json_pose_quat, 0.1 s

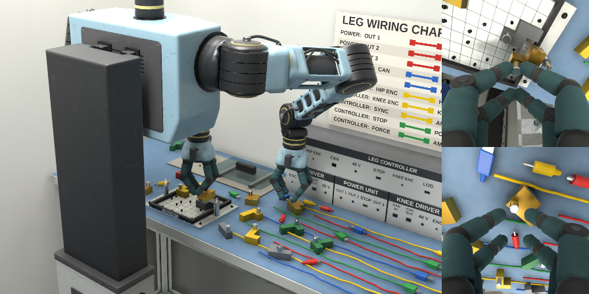R 442 -119 55, -5 -1 -100, 28 -96 0, 20, tips 19 -18 131, 19 18 131, -19 18 131, -19 -18 131. L 259 49 84, -6 -6 -100, 39 -92 3, 5, tips 19 12 129, 19 -10 130, -19 -5 130, -19 5 130. Base. Camera -854 -944 787, 72 59 -37, 64 -77 1
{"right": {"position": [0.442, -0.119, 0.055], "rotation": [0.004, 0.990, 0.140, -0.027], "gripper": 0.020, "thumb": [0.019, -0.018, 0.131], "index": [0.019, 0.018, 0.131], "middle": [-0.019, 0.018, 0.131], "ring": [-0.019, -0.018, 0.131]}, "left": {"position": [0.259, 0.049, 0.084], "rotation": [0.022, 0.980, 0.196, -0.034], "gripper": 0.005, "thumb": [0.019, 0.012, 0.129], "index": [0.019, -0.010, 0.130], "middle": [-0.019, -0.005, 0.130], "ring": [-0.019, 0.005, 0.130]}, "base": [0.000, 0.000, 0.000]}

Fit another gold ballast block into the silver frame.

{"right": {"position": [0.443, -0.119, 0.052], "thumb": [0.019, -0.019, 0.131], "middle": [-0.019, 0.017, 0.131], "ring": [-0.019, -0.017, 0.131]}, "left": {"position": [0.259, 0.049, 0.083], "rotation": [0.022, 0.980, 0.194, -0.036], "gripper": 0.000, "thumb": [0.019, -0.008, 0.119], "index": [0.019, 0.021, 0.111], "middle": [-0.019, 0.024, 0.110], "ring": [-0.019, -0.024, 0.110]}}
